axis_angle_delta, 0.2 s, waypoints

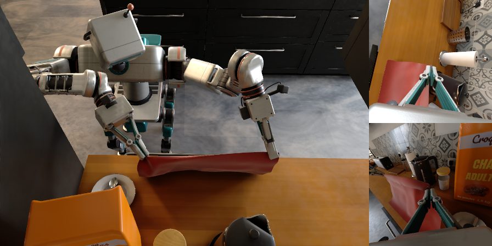R 841 190 1121, 70 61 -37, 66 -75 1, 2. L 832 572 1122, 57 36 -74, 80 -3 60, 2. Camera 1275 317 1791, -63 -1 -77, -1 100 0

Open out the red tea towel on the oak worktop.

right position: 3.9 -0.7 3.9; rotation: 0.54 -0.66 -0.52 13.4; gripper: 0.0
left position: 4.1 -0.2 3.7; rotation: -0.34 -0.92 -0.20 12.3; gripper: 0.5
